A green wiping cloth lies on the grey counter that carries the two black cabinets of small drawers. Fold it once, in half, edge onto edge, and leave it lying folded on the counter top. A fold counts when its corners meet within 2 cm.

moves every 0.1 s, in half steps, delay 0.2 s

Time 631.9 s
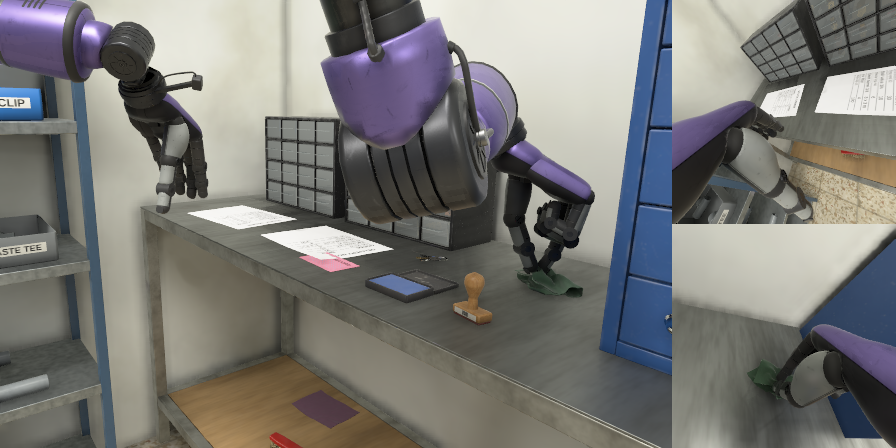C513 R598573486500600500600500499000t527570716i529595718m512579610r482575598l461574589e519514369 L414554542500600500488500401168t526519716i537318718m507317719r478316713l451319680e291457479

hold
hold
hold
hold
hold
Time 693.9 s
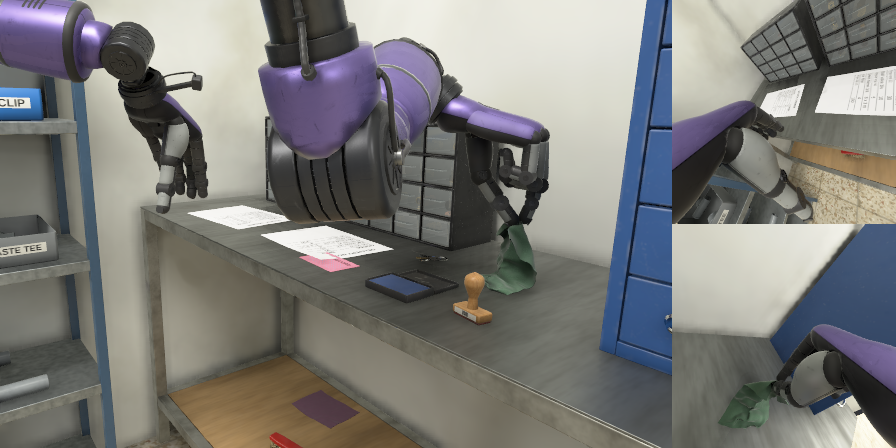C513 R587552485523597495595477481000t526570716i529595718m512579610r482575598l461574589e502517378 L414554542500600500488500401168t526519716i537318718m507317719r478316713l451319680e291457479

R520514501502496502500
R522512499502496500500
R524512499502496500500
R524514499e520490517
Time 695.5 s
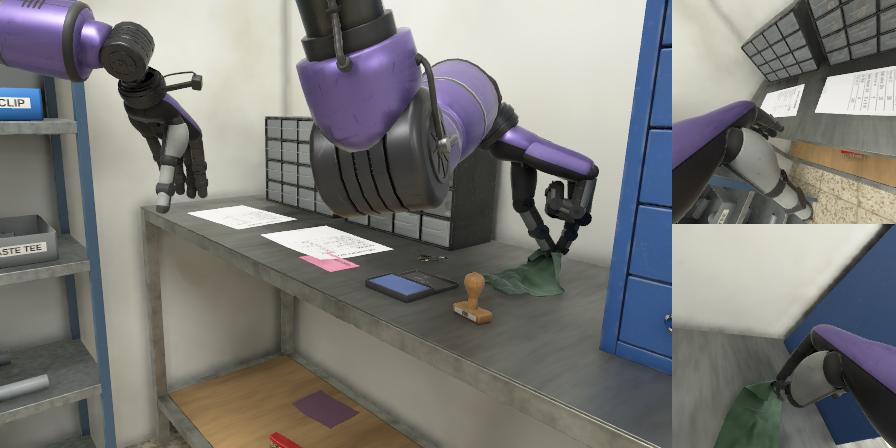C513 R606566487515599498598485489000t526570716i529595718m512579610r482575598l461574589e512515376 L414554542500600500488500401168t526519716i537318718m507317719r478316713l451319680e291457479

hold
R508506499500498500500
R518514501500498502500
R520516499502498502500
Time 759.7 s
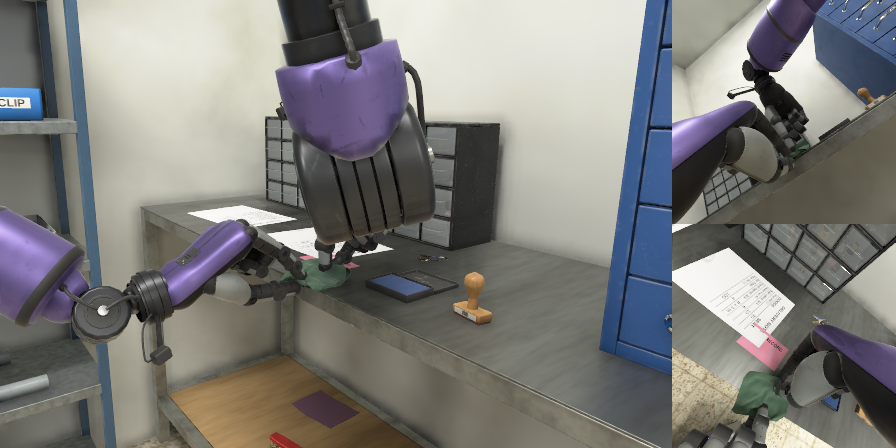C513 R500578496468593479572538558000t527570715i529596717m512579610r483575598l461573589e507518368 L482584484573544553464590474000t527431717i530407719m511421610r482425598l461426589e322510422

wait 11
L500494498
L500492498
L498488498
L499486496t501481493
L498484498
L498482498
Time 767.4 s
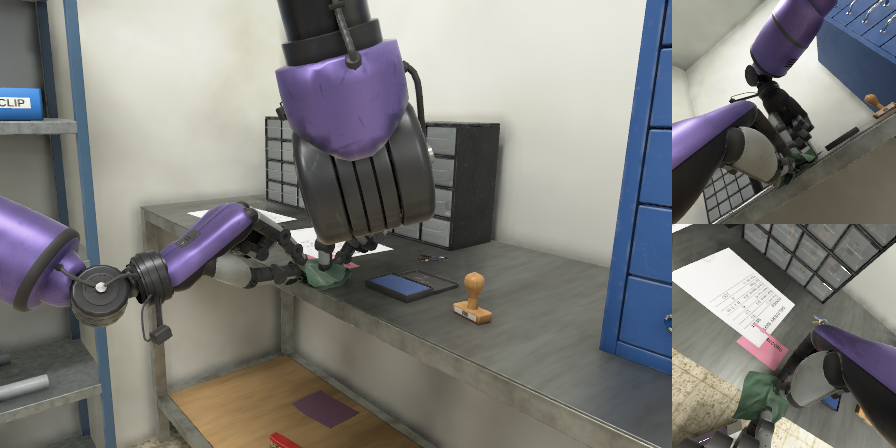C513 R500578496468593479572538558000t527570715i529596717m512579610r483575598l461573589e507518368 L482576484573543554465590475000t527431717i530407719m511421610r482425598l461426589e318510424

L511498491503500496500
L511500491503500496500
L511504493502500498500
L511504493503500496500
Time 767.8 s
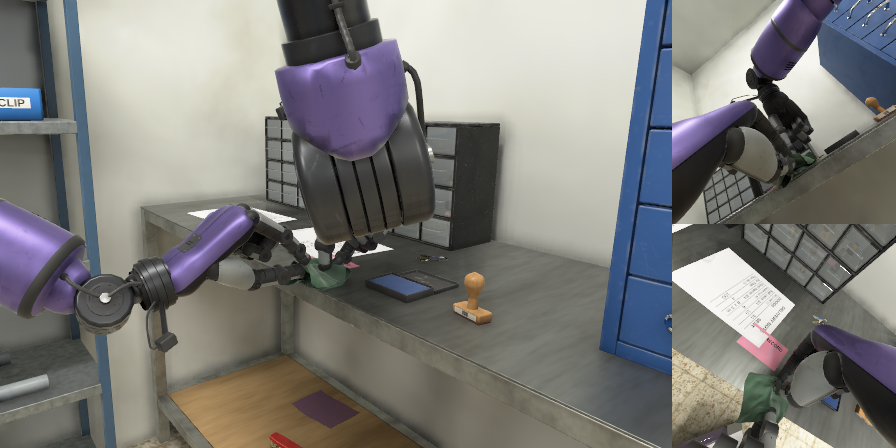C513 R500578496468593479572538558000t527570715i529596717m512579610r483575598l461573589e507518367 L484575483574540554468592477000t527431717i530407719m511421610r482425598l461426589e321510423

L509506495502498498500
L507506495502498498500
L505504495
L503502496
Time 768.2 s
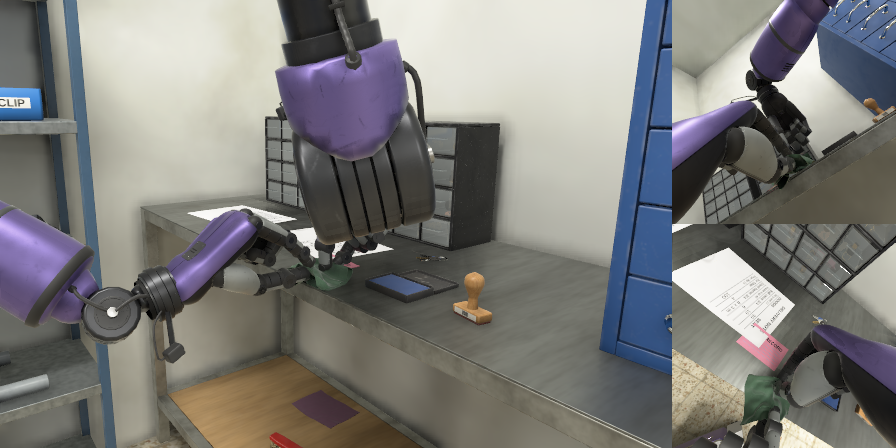C513 R500578496468593479572538558000t527570715i529596717m512579610r483575598l461573589e507519367 L486577482575536555471593479000t527431717i530407719m511421610r482425598l461426589e328509421

hold
hold
L498498498
hold
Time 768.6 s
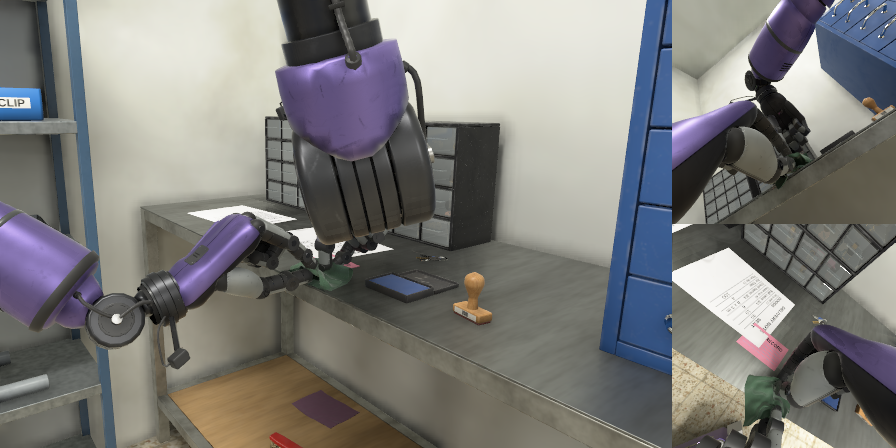C513 R500578496468593479572538558000t527570715i529596717m512579610r483575598l461573589e507518368 L487578482575535556471594479000t527431717i530407719m511421610r482425598l461426589e331509419

hold
L499500496
L499504494500502500500
L499506492
L499506492498502502500
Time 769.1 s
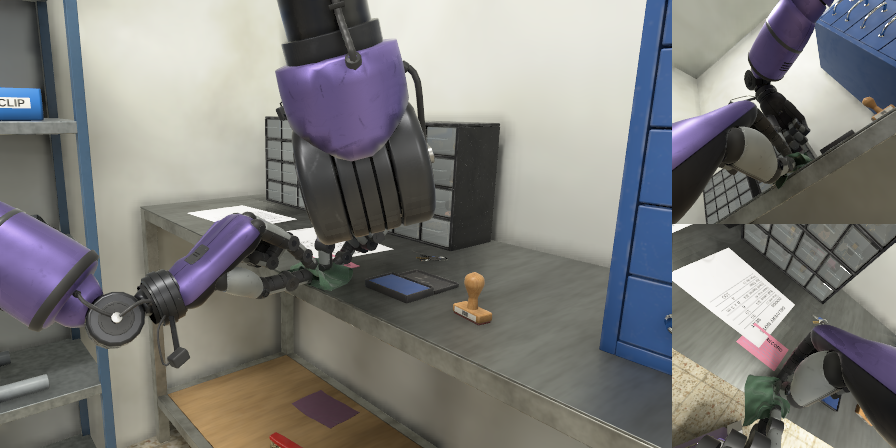C513 R500578496468593479572538558000t527570715i529596717m512579610r483575598l461573589e507518368 L487578482575536556471593479000t527431717i530407719m511421610r482425598l461426589e330509419

L499508492497500504500
L497508494497500504500
L497508494497500504500
L497508495497500506500
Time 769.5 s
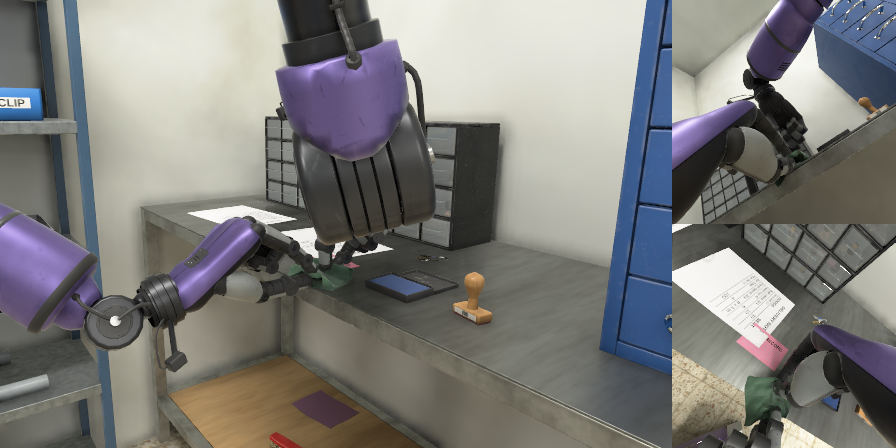C513 R500578496468593479572538558000t527570715i529596717m512579610r483575598l461573589e507518368 L487580481575537555470593478000t527431716i530407719m511421610r482425598l461426589e331509419

L501502496
hold
hold
hold
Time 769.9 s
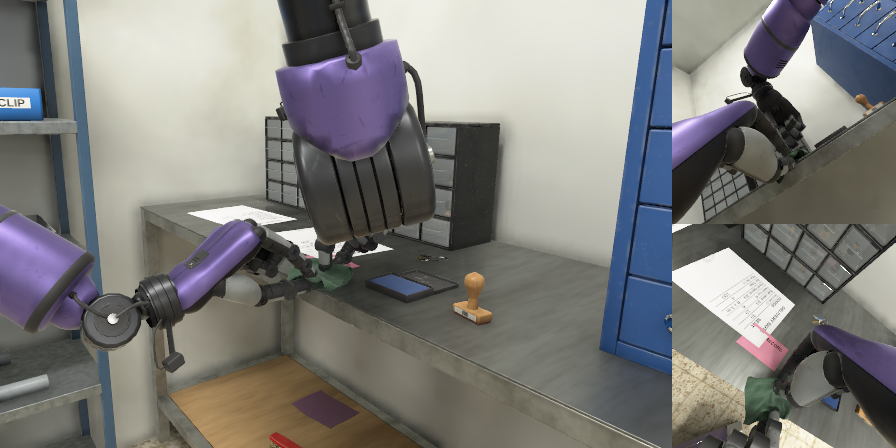C513 R500578496468593479572538558000t527570715i529596717m512579610r483575598l461573589e507518368 L487582481574540554467592476000t527431716i530407719m511421610r482425598l461426589e329510419

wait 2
L499496496498500500500
L501496494t501485495i502516494m500501502r500500502l501501502
Lt500495498i500504498m500499506r501505505l502503506
L499498496t499505500i498494500m500502515r501506511l501503508
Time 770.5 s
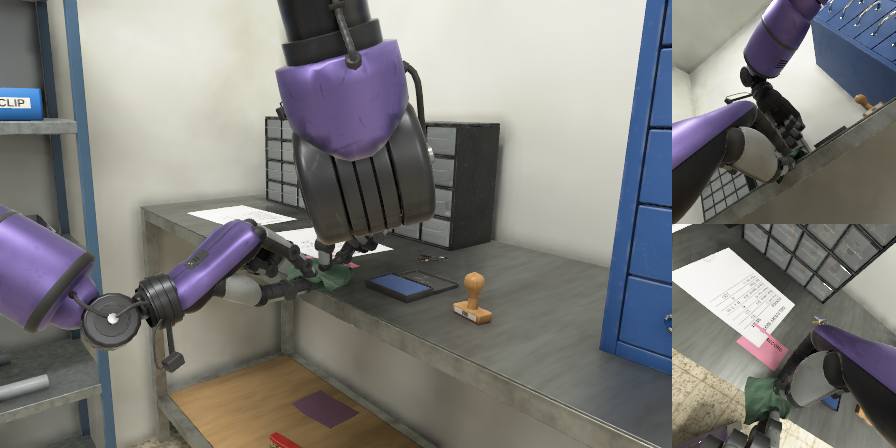C513 R500578496468593479572538558000t527570715i529596717m512579610r483575598l461573589e507518368 L487582480574540554467591476000t527431716i530407719m511421610r482425598l461426589e328510419

L496498497t499508501i498491501m500502509r500502509l501503511
Lt499509502i498491501m500500505r500500506
Lt500504501i499496501m499500504r500500504l501502505
Lt500503500i499496500m499500504r500500504l501501502
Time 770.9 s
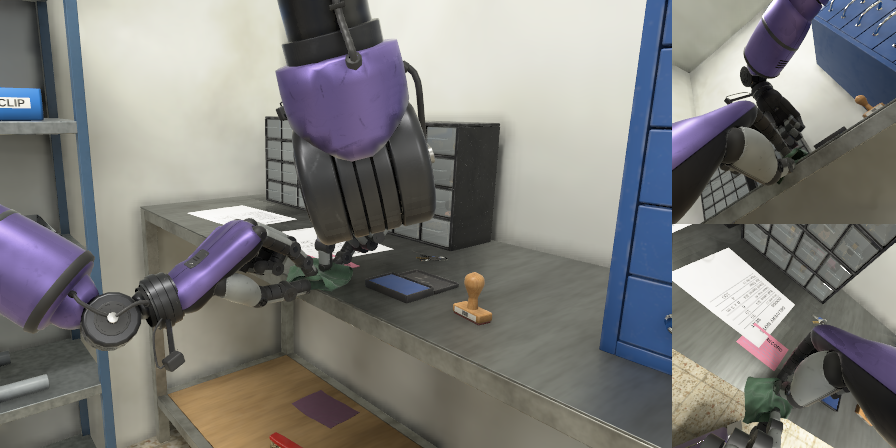C513 R500578496468593479572538558000t527570715i529596717m512579610r483575598l461573589e507518368 L487582480574541554467591476000t526435716i528402719m511423623r483430609l462430598e328510419

L499500496i500498500m500500504r500500504l500500502
L497500494t500503500i499497500m500500503l500500501
L493500493t500503500i499497500
L491500491t500504500i499496500m500501502
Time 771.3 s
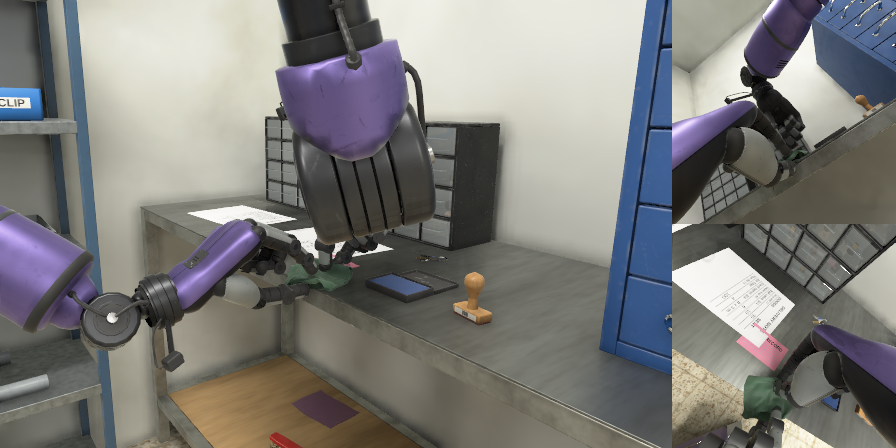C513 R500578496468593479572538558000t527570715i529596717m512579610r483575598l461573589e507518368 L487582480574541554467591476005t526441717i527396720m511423628r483430614l462432604e328510419

L488500488t500504500i499496500
L482500485i500496500e493504493
L476500483500500500500i500497500
L473500478
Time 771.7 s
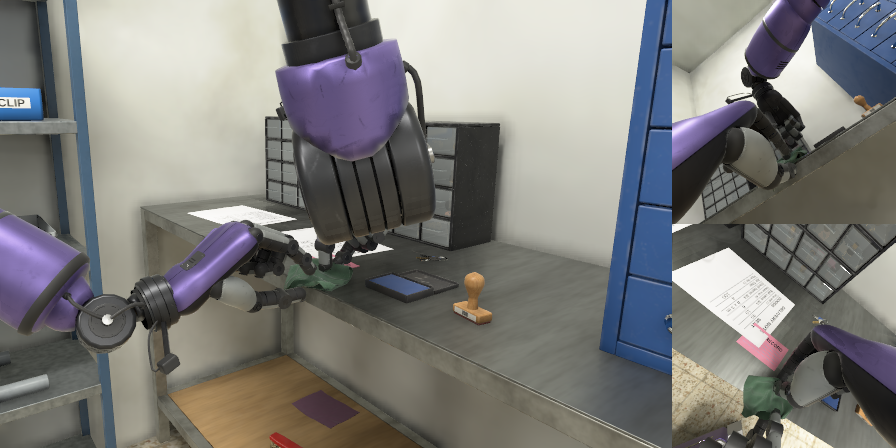C513 R500578496468593479572538558000t527570715i529596717m512579610r483575598l461573589e507518368 L485582478574541554467591475011t526445717i527392719m511423630r483430615l462432604e324511418

L467498477
L465496479
L458494484
L455488490
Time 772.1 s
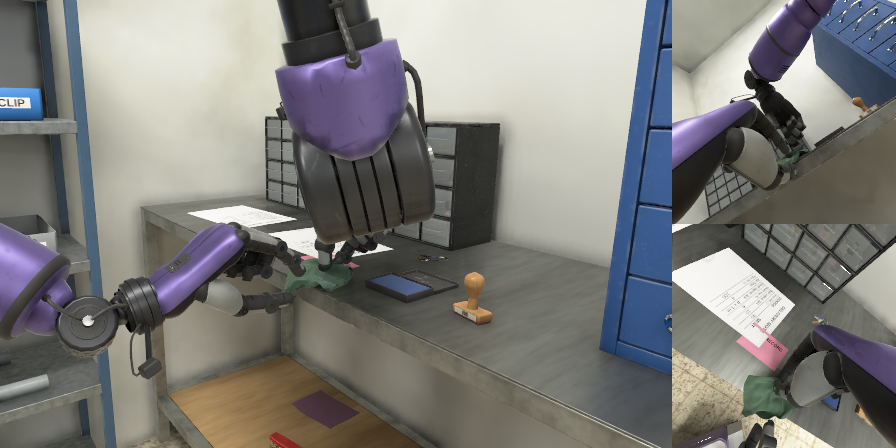C513 R500578496468593479572538558000t527570715i529596717m512579610r483575598l461573589e507518368 L478582474573542554466591475013t526446717i527391719m511423630r483430615l462432604e315513417

L451480505
L451472519
L457464536m499500500r499499501
L463460547
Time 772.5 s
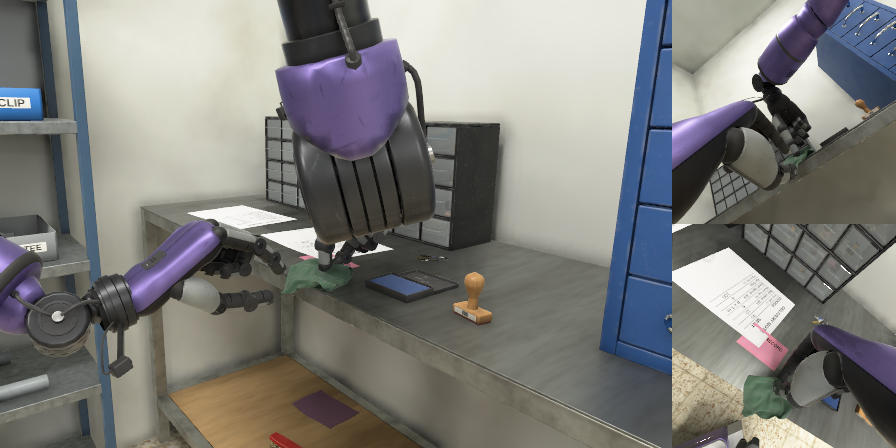C513 R500578496468592479572538558000t527570715i529596717m512579610r483575598l461573589e507518368 L469580474573542554466591475013t526446717i527391719m511423630r483430615l462432604e302514419

L470462554
L477468551i500499500
L484474544m499501499
L491480533i501499500
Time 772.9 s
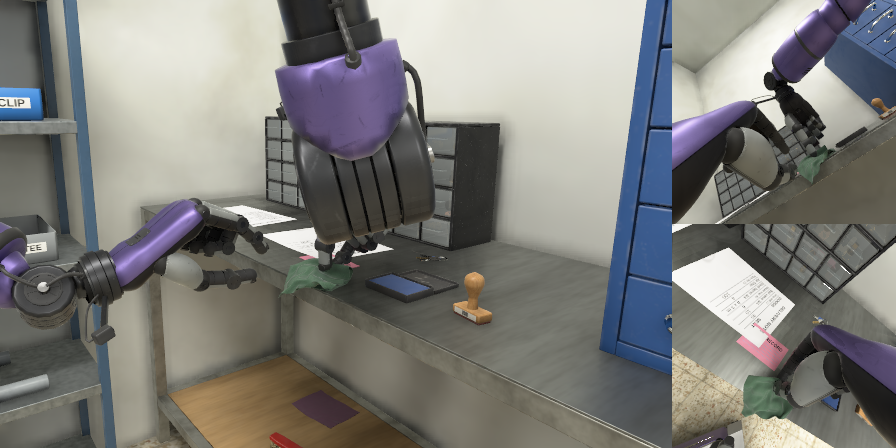C513 R500578496468593479572538558000t527570715i529596717m512579610r483575598l461573589e507518368 L462573483573542553466591475013t526446717i527391719m510423631r482430616l462432604e294511425

L493490519
Lm499500500
Li500499500m499500500
Lm499500500
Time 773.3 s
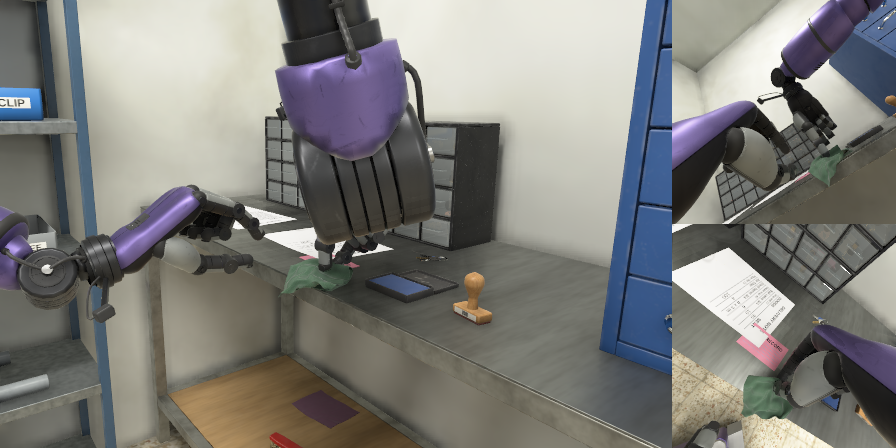C513 R500578496468593479572538558000t527570715i529596717m512579610r483575598l461573589e507518367 L459569491574541553467591475013t526446717i529391719m510424630r482430616l462432604e292508430

Li501499500m498500500
R502498498500504500500
R506498501500508500500 L500498498i502499500m498501499
R510498503500512500500 Lm498501499
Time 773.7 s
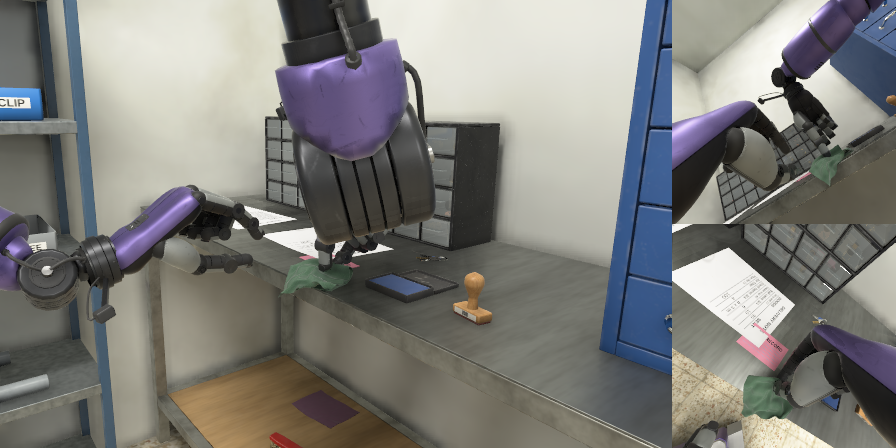C513 R500578496468593479572538558000t527570715i529596717m512579610r483575598l461573589e507518368 L459569491574541554467591475013t526446717i530391719m508423631r482430616l462432604e292508429

R510500503500516500500 Li501498501
R512500504500520500500 Li501498501m498500500
R515500506500522498500
R517500508500522498500e502490541 Li501499500m498500500
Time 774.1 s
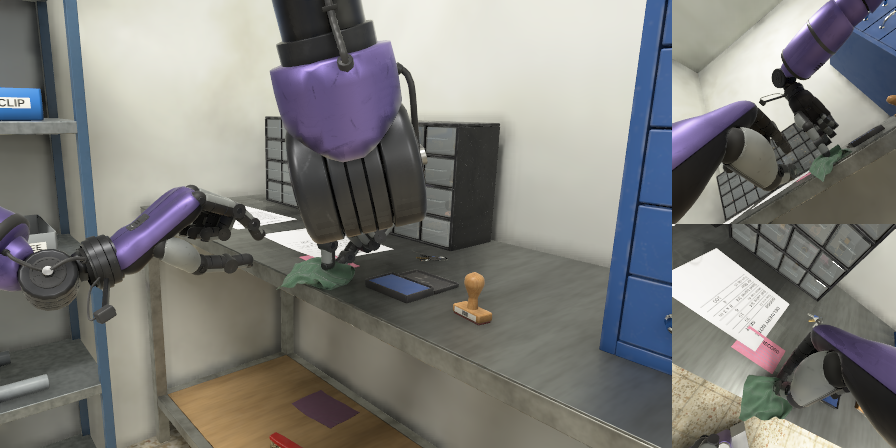C513 R502578498466592483578538550000t527570715i529596717m512579610r483575598l461573589e504519369 L459569491574541554467591475013t526446717i532391720m506424630r482430616l462432604e292508429

R515500508500522498500e520486541
R517500508500522498500e514488542 Li501499500m498501500
R517498508500520500500
R515498508500516500500 Li501498500m498500499
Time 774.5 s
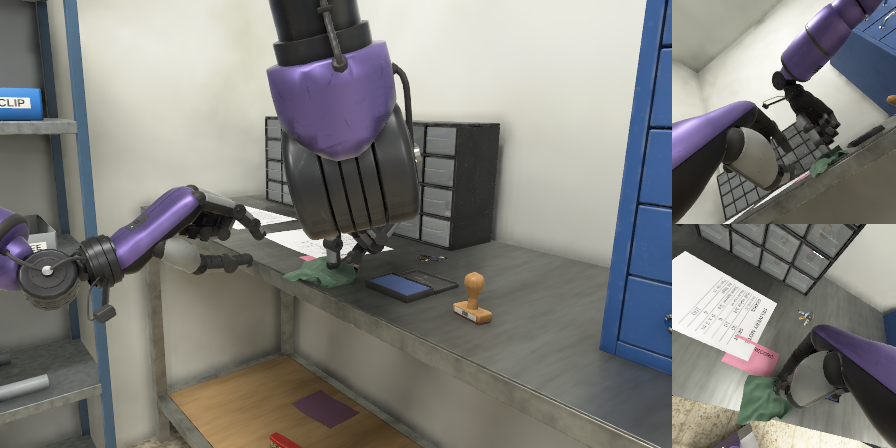C513 R505579500464593489585537536000t527570715i529596717m512579610r483575598l461573589e505518371 L459569491574541554467591475012t526446717i534391719m505423630r482429616l462432604e292508429

R513498508500512500500 Lm498500499
R509498505500510500500
R508498503500508498500
R506498503500506498500
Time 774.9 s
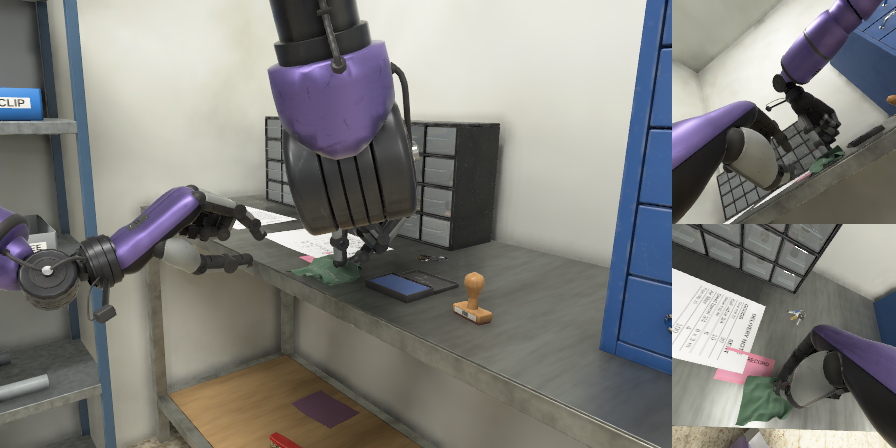C513 R509579503462592493589538526000t527570715i529596717m512579610r483575598l461573589e504518374 L459569491574541554467591475013t526446717i536391719m503423630r482429616l462432604e292508429

R504498501
hold
hold
hold
